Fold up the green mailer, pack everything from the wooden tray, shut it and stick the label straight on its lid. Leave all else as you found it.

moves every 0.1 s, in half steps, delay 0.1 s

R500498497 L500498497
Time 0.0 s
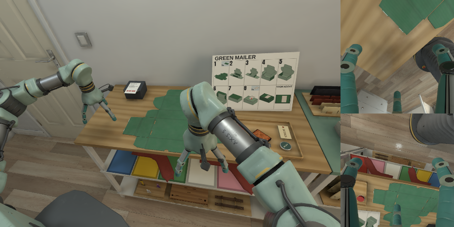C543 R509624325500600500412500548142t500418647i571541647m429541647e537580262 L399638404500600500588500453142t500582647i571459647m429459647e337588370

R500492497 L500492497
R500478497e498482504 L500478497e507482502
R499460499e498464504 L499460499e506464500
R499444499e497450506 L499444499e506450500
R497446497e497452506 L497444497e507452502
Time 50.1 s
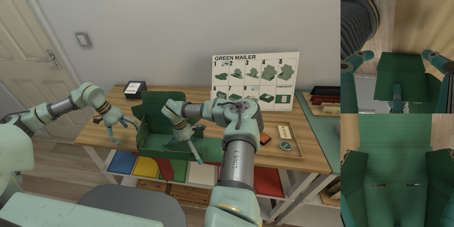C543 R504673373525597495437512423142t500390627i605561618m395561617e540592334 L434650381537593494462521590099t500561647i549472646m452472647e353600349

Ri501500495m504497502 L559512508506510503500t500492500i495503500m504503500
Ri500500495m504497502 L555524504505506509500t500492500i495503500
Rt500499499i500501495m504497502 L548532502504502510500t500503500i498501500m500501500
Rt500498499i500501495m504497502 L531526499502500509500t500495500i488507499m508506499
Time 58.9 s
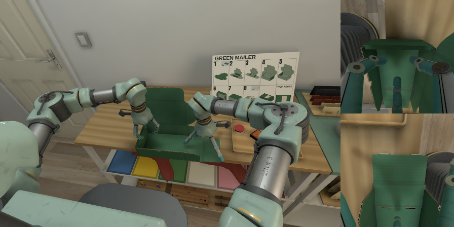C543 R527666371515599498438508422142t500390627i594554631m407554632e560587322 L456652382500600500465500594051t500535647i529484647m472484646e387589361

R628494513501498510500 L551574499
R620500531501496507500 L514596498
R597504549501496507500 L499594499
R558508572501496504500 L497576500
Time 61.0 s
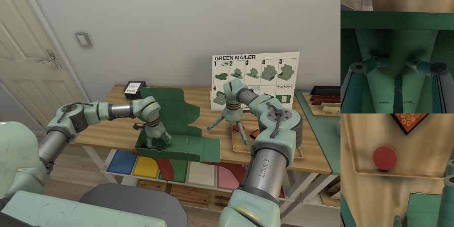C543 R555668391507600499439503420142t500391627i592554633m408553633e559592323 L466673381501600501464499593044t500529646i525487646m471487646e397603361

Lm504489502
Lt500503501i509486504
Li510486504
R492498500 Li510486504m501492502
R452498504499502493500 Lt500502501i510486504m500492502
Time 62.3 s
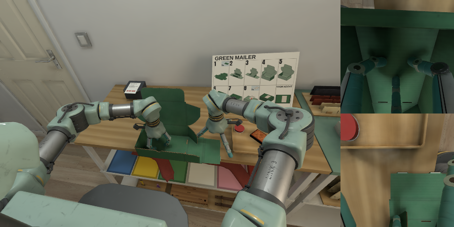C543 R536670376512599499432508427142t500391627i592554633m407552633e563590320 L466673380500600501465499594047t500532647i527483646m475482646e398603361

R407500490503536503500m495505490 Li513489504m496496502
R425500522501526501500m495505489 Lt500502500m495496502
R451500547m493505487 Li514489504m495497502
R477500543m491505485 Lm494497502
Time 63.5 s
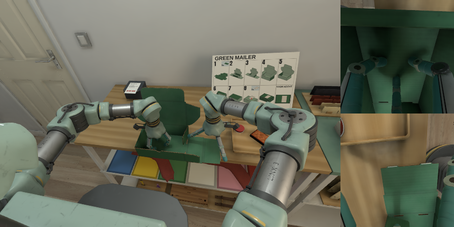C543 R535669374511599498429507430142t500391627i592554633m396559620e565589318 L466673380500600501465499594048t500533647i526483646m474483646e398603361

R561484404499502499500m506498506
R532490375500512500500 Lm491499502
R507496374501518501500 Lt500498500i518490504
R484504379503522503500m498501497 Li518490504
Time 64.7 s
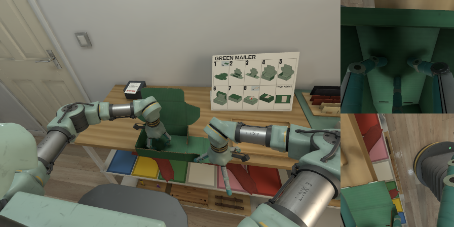C543 R532671343511599498420508441142t500391627i592554633m409554633e579591304 L466673380500600500465500594047t500531646i527484646m471484646e398603361

R462494586500476503500m493502492 Li519489504m493498503
R436494564498476504500m492502490
R421496535499474501500m492502489 Li519489504
R424496500499478501500m493503489 Li519489504
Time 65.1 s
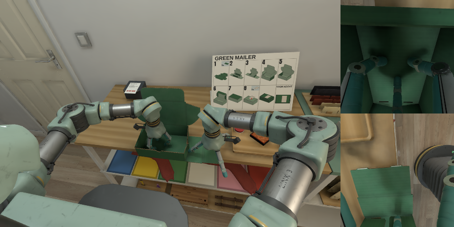C543 R527671359510600498430505429142t500391627i592554633m407554632e570590314 L466673380500600500465500594048t500532646i528484646m472484647e398603361

R437498476500484500500m492505487
R462498473m492506485
R486498485m492506484
R532496508500506500500m493506485 L489522483
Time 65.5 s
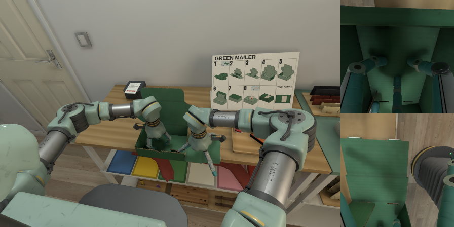C543 R515670357510600499438505422142t500391627i592554633m401556626e564590319 L466673380501600500465500594048t500532646i527484646m472484647e398603361

R574494522500516500500m494505487 L487522474i520489504
R605486502501524499500m496503489 L487520471
R612480462503530500500m504498503 L491520476m496495502
R602484425505540506500m508495509 L495520486i519487503m498492501
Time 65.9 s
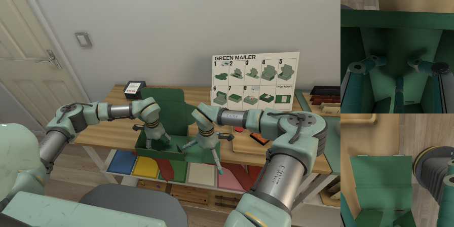C543 R526670359510600498432505427142t500391627i592554633m395560618e569590315 L465673378501600500465500594050t500532646i528485647m468489647e397603361

R586494410506548516500m508495509 L496520498m499492501
R554502432505538514500 L496520501i517487503m500491501
R524502467m500500499 Li515488503
Lm500494501
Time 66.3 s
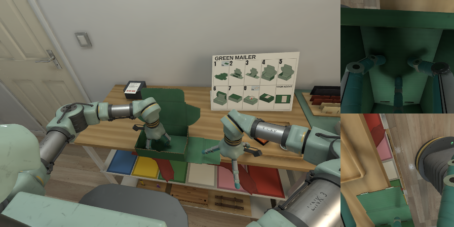C543 R543668345502600500414502448142t500391627i592554633m406554632e586591293 L465673378500600500465500593052t500532646i531483647m469485647e397603361

Li512490503
Lm501495501
Li511492503
Li510493503m502496501
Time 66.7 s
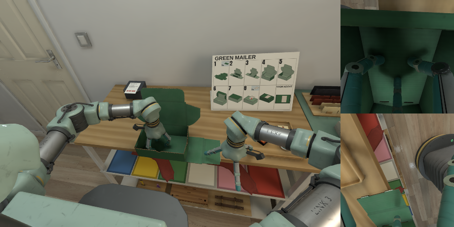C543 R543669344502600500414501450142t500391627i592554633m408553633e586591293 L465673378500600500465500594053t500532646i532481647m469483647e398603361

R500496500 Li509493503m502496501
Li508494503m503496500
R499498501 Li507494503m503497500
Li506494503
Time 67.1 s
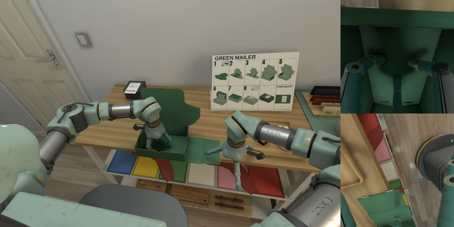C543 R544668344502600500414501450142t500391627i592554633m408553633e586591292 L465673378500600500465500594053t500532646i532482647m471483647e398603361

Li506495503m503498500
Li505495503
R507504480506510503500 Lm503499500
R524514440517530509500 Li504495502
R547534419526544522500t500502501i502501498m498501498
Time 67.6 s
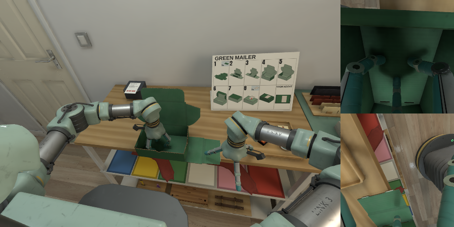C543 R544669344501600501413502451142t500391627i592554633m408553633e587592291 L465673378500600499465501594052t500532646i531482647m471482647e398603361

R571560429528540539500t500505504i497498502m503498502e551534331 Li503496502m503500499
R574580459525528545500t500502501i501500498m499501498 Li502496502
R546592482518516538500t500505503i496497502m504498502 Li502496502m503500499
R506590497512508525500t500500499i505503494m495503494 L494520497i502495502
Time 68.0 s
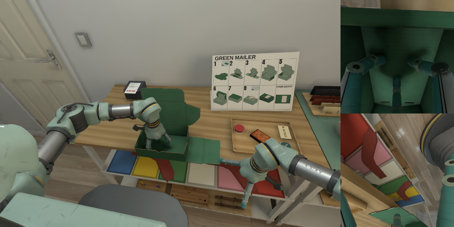C543 R555679332483597519404488473142t500394630i589551636m411551636e596598263 L465673378499600499465500594050t500532646i530484647m473483646e398603361

R473574509508504514500m494503493 Li501495502m501501500
R454548515505502509500t500498499i507504492m493504492 Li501495503
R444518516i505503494 Lm501502501
R450482516500498500500i504503494m496503494 Lt500501501i500496503
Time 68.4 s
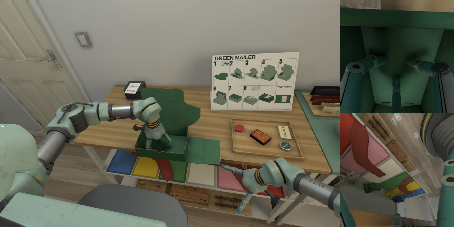C543 R552694333472592525406478476142t500394629i589552636m411551635e595604263 L465673378499600499465501594049t500532646i530483646m473482646e398603361

R467440514497496497500i504503495m496503495 Lm500502501
R481404518492490494500t500504504i501501497m499500497 Li499496503m500502501
R483384526489482491500i501500497m499500497e498450537
R477382537488476490500t500506505i494496502m506496502 Li499495502m500503501
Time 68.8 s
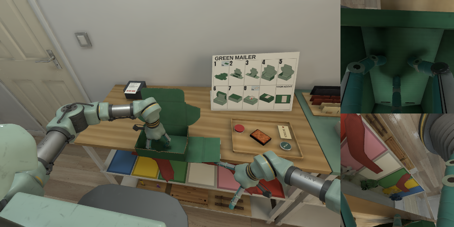C543 R546685335472593523406478474142t500394630i590553635m410552635e595603266 L465673378499600499465501594049t500532647i530484647m473483647e398603361

R473394544488476490500t500506505m505497502 Li499495502
R470410544490476493500t500511508i492495506m508496505 Li498495502m499502501
R473428544494478497500t500505504
R473444541496480501500t500510507i490494508m509495507 Lt500499500i498495501m499503500
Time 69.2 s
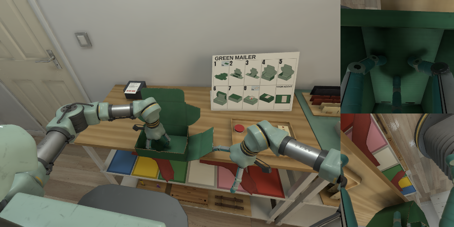C543 R541666342475596512410482461142t500403637i584549637m417548638e593594277 L465673378500600499465501594049t500532647i529484647m473483647e398603361

R469454537496482501500t500502501i497498502m502499501
R463462534497484503500t500509504i489494505m509495504 Li497495501
R463468531500484503500t500518506i477487508m521488507 Lm498503500
R465472532504484504500m520488507
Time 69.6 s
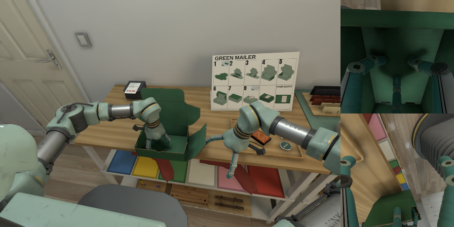C543 R536656350473596507415480451142t500410642i576544643m426543643e589590287 L465673378500600499465500594049t500532647i530484647m473483647e398603361

R465474532507482505500t500528508i466481507m533481507 Li496496501
R462476535507484505500t500518505i479488504m520488504 Li496496501
R457482536505484506500t500519503i478487501m521488501
R452486536505484506500t500509499i491495499m508495498 Li495496501
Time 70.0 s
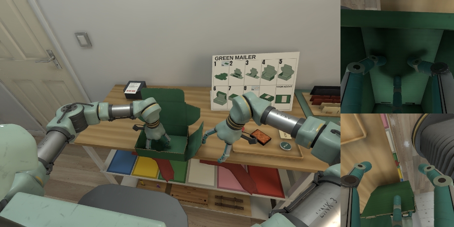C543 R529652356470595507422479441092t500439651i544526652m457525652e585588294 L465673378499600499465500594048t500532647i529483647m473485646e398603361

R449492533505486506500t500487496i516509495m482510494 Lm498501501
R446494530507488505500t500496495i513507495m483510493 Lt500501500
R444496527505490506500i511506496m481511493e471504540
R442496526505490506500t500511498i498499497m495503494e470504538
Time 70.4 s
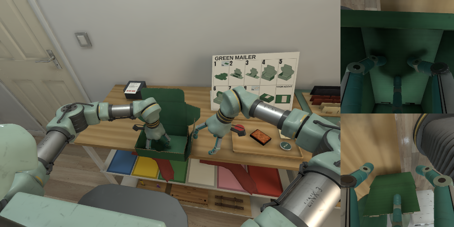C543 R520650362466594507429479433097t500437649i547527649m454527649e581589301 L465673378499600500465500594048t500531647i529483647m472485646e398603361

R444500527507488505500m499500497e469504540 Li494497501
R448506529506488500500t500507500m506497501 Lm498500501
R452506530504490499500t500502500i496497500m507496503
R454514526503492494500t500506500i495497500m507495503
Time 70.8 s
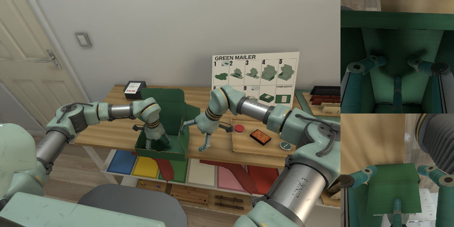C543 R510650368463592508434480427091t500448647i545526646m452528643e575589308 L465673378499600499465500594048t500532646i529484647m472485646e398603361

R455530522502496490500t500504500 Li494497501
R461534514499498487500t500500499i499500500m500498501 Lm498499501
R477524508t500503499i494497499m505496500
Rt500501500i499499500m498499501 Li494497501
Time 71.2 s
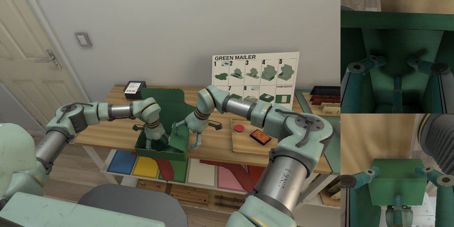C543 R502654372467594507437483425078t500452647i541524646m461524646e568591316 L465673378499600499465500594048t500532646i529484647m472485646e398603361

hold
Rm496500501 Li494498501
Rm496500501 Lm499499502
R497506500500500497500m496500501 Li493498501
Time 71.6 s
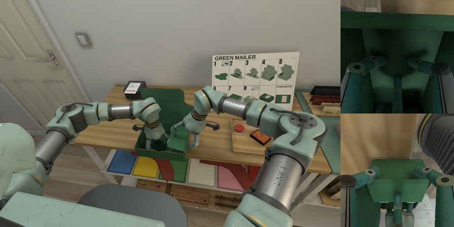C543 R501655372468595507436484425076t500453647i540523646m462523646e567591317 L465673378499600499465500594048t500532646i528483647m472485646e398603361

R493518501498500489500 Lm499498502
R489532502495500480500t500501500i499500500m501499500
R486540505493500469500t500506499i492496499m508495498 Li493498500m499498501
R487538507493500466500t500512498i485492497m516491496
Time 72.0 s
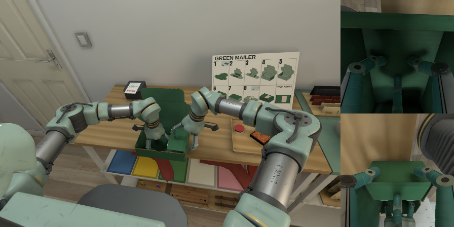C543 R500658372474596506436487425077t500453647i540523646m459523647e564590319 L465673378500600499465501594049t500532647i528483647m472485647e397603361

R491528502494500470500t500519496i477487494m523487494
R497520500497502479500t500509499i489493498m512493498 Lm499498501
R503514497498502486500t500501500i498499500m505497500 Lm500498501
R503512497498500489500t500501502i499501502m504498501
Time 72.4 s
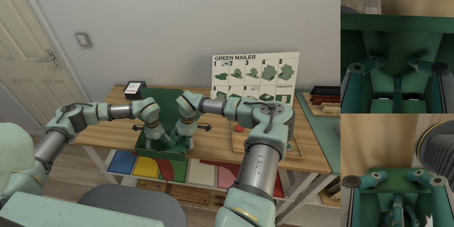C543 R499664373492600502434496425042t500469644i524512643m474515644e554588326 L465673378500600499465501594049t500532647i528483647m471484647e397603361

R506512497498500489500t500502501m503498501 Li494499500
R507514496499500490500 Lm500497501
R507518499t500504500i497499500m504498500
R507518499499500499500i497498500m504497500 Lm501497501
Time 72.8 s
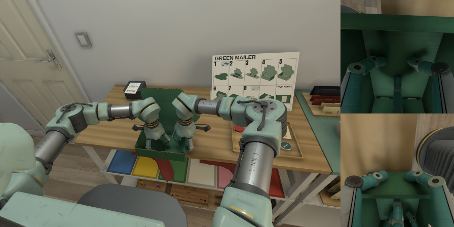C543 R500667373499600501433500425040t500470645i523513645m476514645e551588328 L465673378500600499465501594049t500532647i528483647m471484647e397603361

R504514499t500504499i496498499m505497499 Li493500500
Rt500505499i495497499m507496499
Rt500505499i494497498m509495498
Rt500505499i494497498m510494497
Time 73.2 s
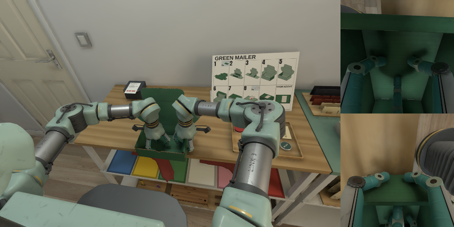C543 R500669373500600500434500425033t500475645i519511644m477513645e551589328 L465673378500600499465501594049t500532646i528483647m472484647e397603361

Rt500505499i493496498m511494497
R504504499t500505499i493496498m512493496 Li493501500
Rt500505498i493496497m513493495
Rt500505498i492497496m513492494 Lt500500501m502497501
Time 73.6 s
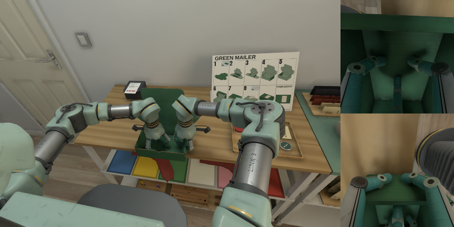C543 R500669373500600500434500425025t500480644i516508644m479512645e551589328 L465673378500600499465501594049t500532646i528483647m472484647e397603361

R506506497t500505498i492497496m514492494
R506508497t500506498i491497496m515491494 Li493501499
R503506497i491497496m516491493
R501502499t500507497i490497495m517490492 Li493502499
R500498497i490497495m518489492 Lt500501500i496502500
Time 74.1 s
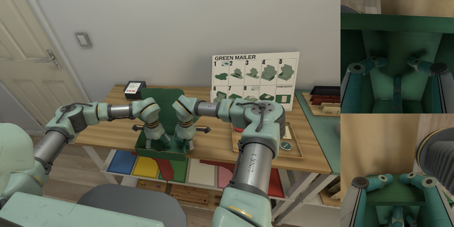C543 R500669373499600501434500425022t500481644i514505642m479512645e551590328 L465673378500600500465500593047t500531647i525483646m472484647e397603361

R499492499t500508496i489497494m519489491 L499520496499500501500i499501500
R497490497t500509496i488497494m520488490 Li501501500
Rt500512495i485496493m523487489 Li501500501
Rt500514494i485496492m522487488 Li502500501
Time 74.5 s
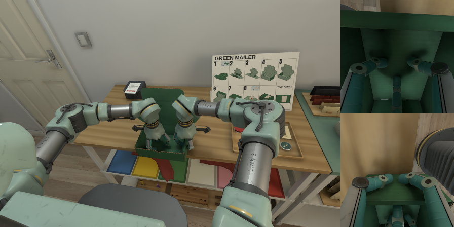C543 R500669373500600500433500426019t500482643i513503642m481511645e551589328 L465673378501600500464500593044t500531646i523484646m474483646e397603361

Rt500514494i484495492m522488488 Li503500501m499498501
Rt500513493i484495491m517491490 Li503500501
Rt500514493i484495491m519490489 Lt500502500i504500501m498498501
Rt500514493i484495491m521488487 Lm497498502
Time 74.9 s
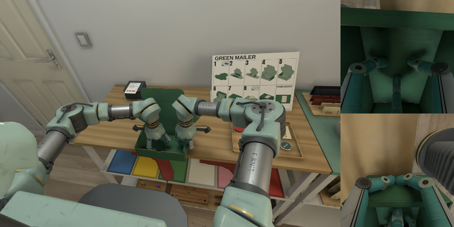C543 R500669372500600500433500426007t500487642i508500640m488506643e551589328 L465673378500600501464500593044t500531646i524485646m474483646e397603361

R497494500t500511495i488498494m518490490 Lt500502501i505499502
R500496500t500506497i493501497m513493493 Li505499502m496498502
R503496500t500503499i496501499m507496497 Li506499502
R504498499t500501499i499500499m502499499 Lm495498502
R504488499t500499499i500500499m500500499 Li507499503
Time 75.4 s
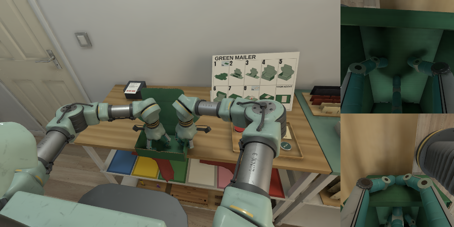C543 R501668372500600500433500425007t500488643i507500641m487507645e551589328 L465673378501600501464500593045t500532646i525485645m474484646e397603361

R500462500t500498499i502500499m499500499 Li508498503m494498502
R496432501t500497500i503501500m499500499 Li509498503
R491414502501500504500t500496501i504502501m499501499
R484422504502500509500t500484503i514511504m489507501 Li510498503m493498502
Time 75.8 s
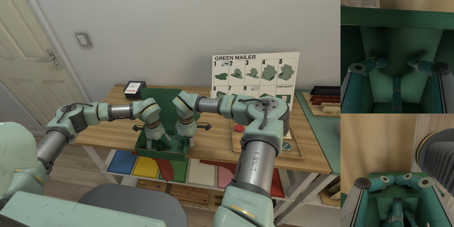C543 R501662372500600500433500425011t500486643i509500640m485508645e552585328 L465673378500600501464500593045t500532646i524485646m474484646e397603361

R474452505501500510500t500480503i516513505 Li511498504m493498503
R471488504500500508500t500486503i514512505m490506502 Lt500502502m492498503
R481522503500500506500t500495501 Li512497504
R491534502t500501500i504504501 Li513497503m491498503
